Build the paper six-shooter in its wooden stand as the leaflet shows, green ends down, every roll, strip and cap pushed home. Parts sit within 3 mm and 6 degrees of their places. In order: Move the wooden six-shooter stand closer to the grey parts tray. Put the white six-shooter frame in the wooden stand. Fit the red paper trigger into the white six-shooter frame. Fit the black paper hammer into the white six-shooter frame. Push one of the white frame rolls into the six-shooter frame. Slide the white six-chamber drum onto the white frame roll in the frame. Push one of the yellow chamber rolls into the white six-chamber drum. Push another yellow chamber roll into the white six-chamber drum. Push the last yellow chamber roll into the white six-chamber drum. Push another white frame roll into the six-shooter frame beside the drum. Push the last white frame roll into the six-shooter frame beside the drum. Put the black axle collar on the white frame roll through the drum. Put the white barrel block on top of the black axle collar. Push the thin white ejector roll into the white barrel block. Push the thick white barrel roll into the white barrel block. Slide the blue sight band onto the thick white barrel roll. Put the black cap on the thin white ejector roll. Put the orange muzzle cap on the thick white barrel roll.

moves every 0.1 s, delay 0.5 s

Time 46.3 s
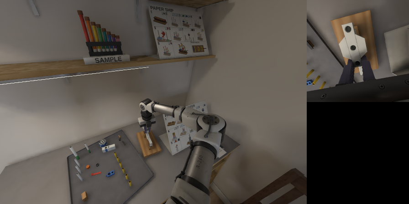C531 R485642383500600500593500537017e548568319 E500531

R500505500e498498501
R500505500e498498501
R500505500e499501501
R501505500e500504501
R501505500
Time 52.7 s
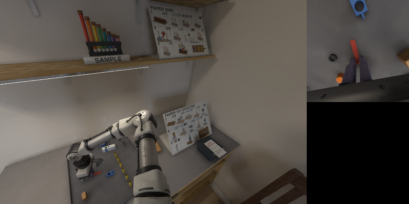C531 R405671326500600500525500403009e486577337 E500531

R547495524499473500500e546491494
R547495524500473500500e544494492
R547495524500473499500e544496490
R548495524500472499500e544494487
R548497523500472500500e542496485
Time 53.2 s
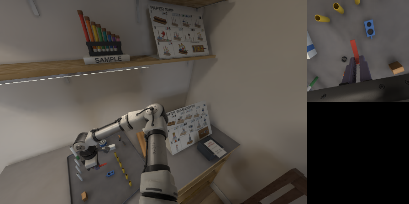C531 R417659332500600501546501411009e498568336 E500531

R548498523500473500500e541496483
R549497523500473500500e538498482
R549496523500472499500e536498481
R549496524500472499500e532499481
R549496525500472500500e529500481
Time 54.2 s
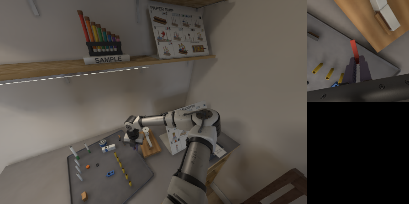C531 R469654358500600500600500494009e543564321 E500531

R503499515500495500500
R498499510
hold
R500500500501500499500
hold
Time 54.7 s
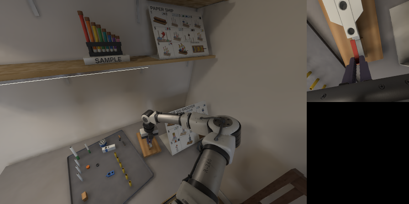C531 R490653368500600499594501534009e555565313 E500531

R500500500500500500500
hold
hold
R499501502
R498501504
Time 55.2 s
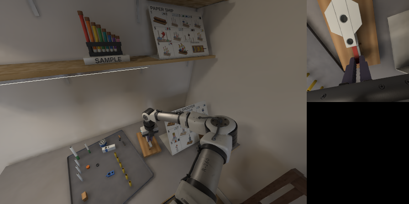C531 R489652371500600500593500537009e554567314 E500531

R497500505
R497500505
R498500505
R500500500
hold
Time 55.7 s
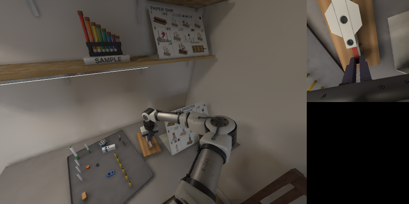C531 R489653372500600500593500537009e553567314 E500531

hold
hold
hold
hold
hold
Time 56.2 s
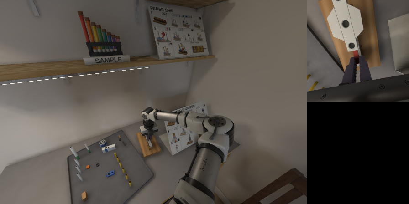C531 R489652373500600500593500537009e552567315 E500531

R500500501
R500501502
R500501503
R500500500
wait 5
R500501501
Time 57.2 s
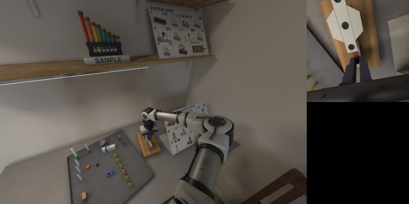C531 R489653374500600500593500537009e552568315 E500531

hold
R499501502
R499501504
R500500500
hold
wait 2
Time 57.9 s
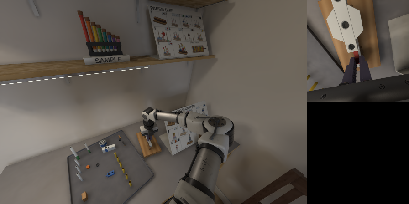C531 R489653374500600500593500537009e552568315 E500531

hold
hold
hold
R500501499
R501501497
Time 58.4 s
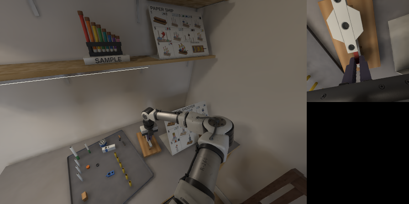C531 R489653374500600500593500537009e552568315 E500531

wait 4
R500500501
R499501503
R498501504
R500500500
hold
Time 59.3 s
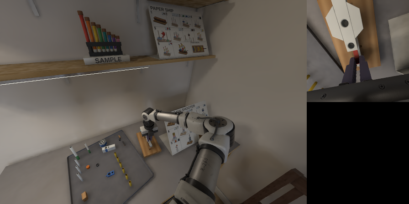C531 R489653373500600500593500537009e553568315 E500531

hold
hold
hold
hold
hold
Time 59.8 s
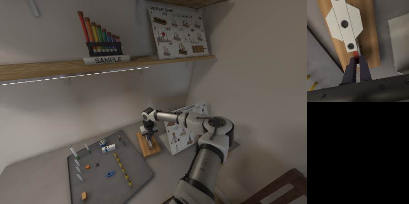C531 R489653373500600500593500537009e553568315 E500531

hold
R500499501
R499499503
R498500505
R500500500
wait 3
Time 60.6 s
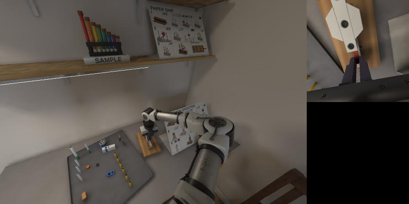C531 R489653374500600499593500537009e553568315 E500531

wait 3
R500501500
R500502500
R499502503
R498501505
R500500500
hold
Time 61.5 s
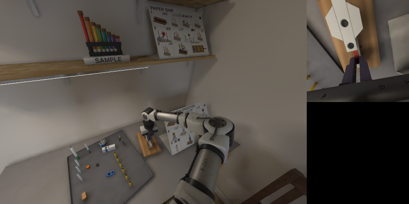C531 R489653374500600500593500537009e553569315 E500531

hold
hold
hold
hold
hold
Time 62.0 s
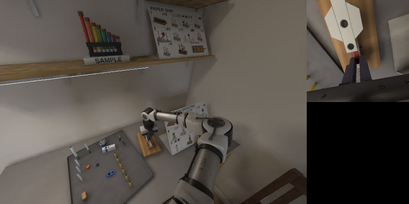C531 R489653374500600499593500537009e552569316 E500531

hold
R499501500
R498501502
R498500504
R500500500
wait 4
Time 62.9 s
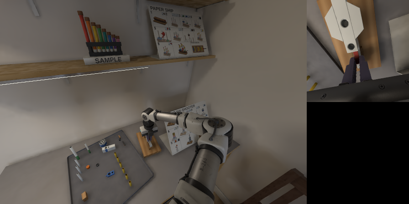C531 R488654374500600499593500537009e552569316 E500531

hold
R502500494
R504499488
R505498485
R505499485
R503500490
hold
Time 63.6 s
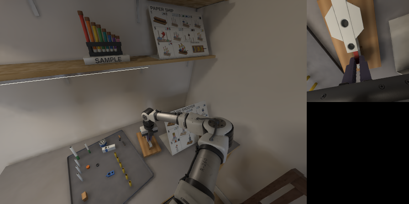C531 R489654374500600500593500537009e553570316 E500531

hold
hold
R499500507
R497499513e492499507
R496499514
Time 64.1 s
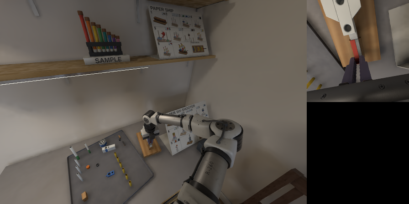C531 R491653367500600500593500537009e557568312 E500531

R497499512
R498499507
hold
hold
hold
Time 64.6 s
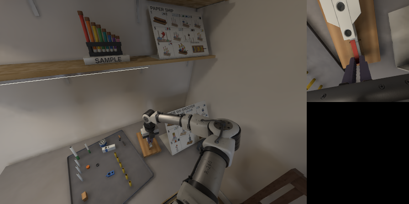C531 R490653370500600499593500537009e555568313 E500531

R500500501
R498500503
R497500505
R497500505
R500500500
hold
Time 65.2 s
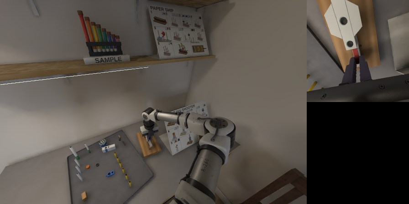C531 R489653373500600500593500537009e553569315 E500531

hold
hold
hold
hold
hold
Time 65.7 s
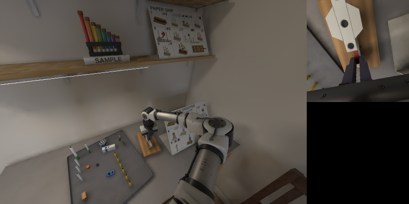C531 R489652374500600500593500537009e553569315 E500531

R499501501
R499501502
R500500500
hold
hold
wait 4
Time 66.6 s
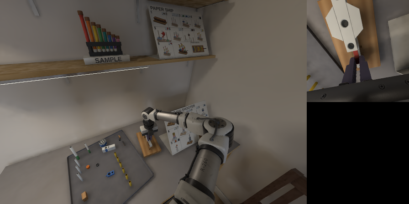C531 R489653374500600500593500537009e553569315 E500531

R499501501
hold
R500500500
R500500500
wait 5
R499501500
R499502501
R498501503
R500500500
hold
R500501500
hold
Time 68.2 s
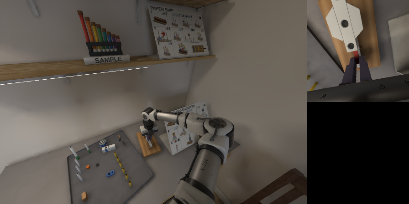C531 R489653374500600500593500537009e553570315 E500531

hold
hold
R500499499
hold
R501499499
hold
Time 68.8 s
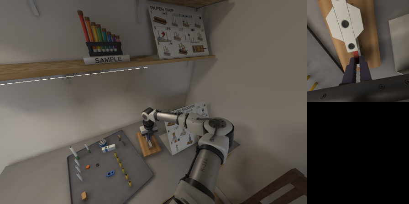C531 R488653374500600500593500537009e553570315 E500531

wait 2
R499500501
R499500503
R498500504
R500500500
hold
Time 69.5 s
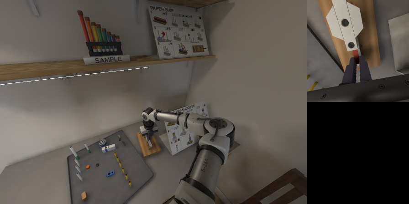C531 R489653373500600500593500537009e553570315 E500531

hold
hold
hold
hold
hold
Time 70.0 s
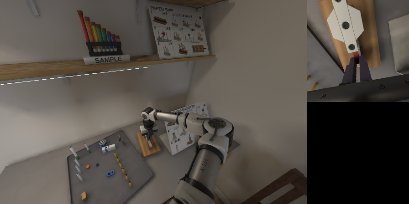C531 R488653374500600500593500537009e553570315 E500531

R500499500
hold
R499499502
R499499504
R498499505
R497499505
R497500506
R498500506
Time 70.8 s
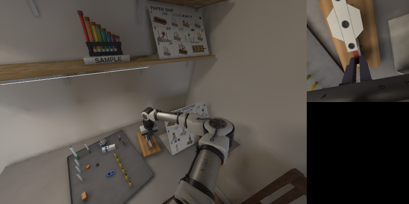C531 R488652374500600500593500537009e553570315 E500531

R499500505
R498500504
R498500503
hold
R500500500
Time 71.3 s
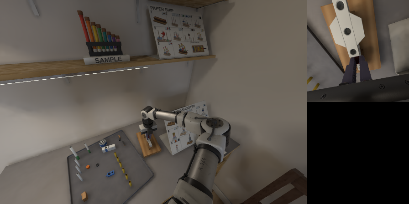C531 R487652377500600500593500537009e551570317 E500531

hold
hold
hold
hold
hold
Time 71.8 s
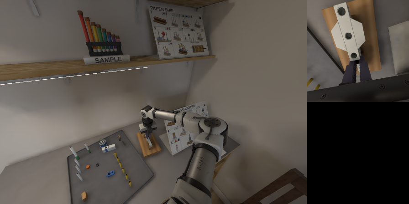C531 R487652378500600499593500537009e550571318 E500531

R500500500500500500514
R500500500500500500506
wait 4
R500499500
R500494500
R500488500
R498478500500504500500
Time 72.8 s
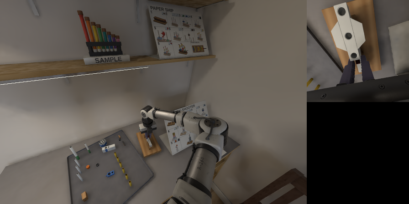C531 R487652378500600500593500537015e550571318 E500531

R494472500500510500511
R488478501500519500500e492485503
R481490502500528500500e487489507
R478500503500534500500e484495510
R476505502500537500500e483498511
R476505501500539500500e482498511
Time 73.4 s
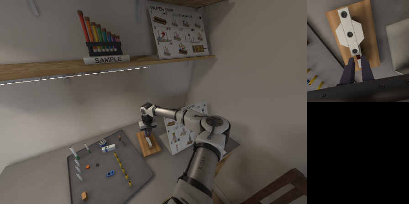C531 R486645378500600500594500533015e550569317 E500531

R476505501500539500500e481498511
R476506502500538500500e482499510
R476506502500538500500e481499510
R476507502500538500500e480500510
R476507503500538500500e480500509
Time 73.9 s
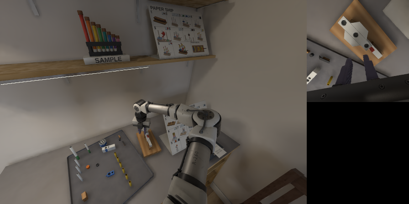C531 R475642379500600500597500476026e544564321 E500531

R476506504501538500500e479500509
R476506503500539500500e479500508
R477506502500539500500e479501508
R477506502500538500500e479500507
R476506503500538500500e478499506
